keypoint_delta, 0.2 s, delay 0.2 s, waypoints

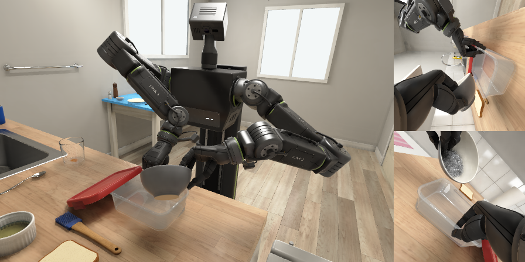R -101 371 597, -5 99 -9, -49 -10 -87, 0, tips 12 32 105, 14 44 106, 5 37 62, -8 34 55, -18 33 50. L -12 287 465, -55 66 -51, 81 27 -52, 0, tips 15 -29 104, 18 -42 105, 5 -40 102, -11 -40 101, -23 -48 91. Camera 421, 1 33 94, 100 -4 0

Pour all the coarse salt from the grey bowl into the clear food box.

R500500499500499503500500503t501514495i502487495m500500497r500500498l501500498 L482508500499490490499492491t502464479i498520489m500503497r501504498l500501500
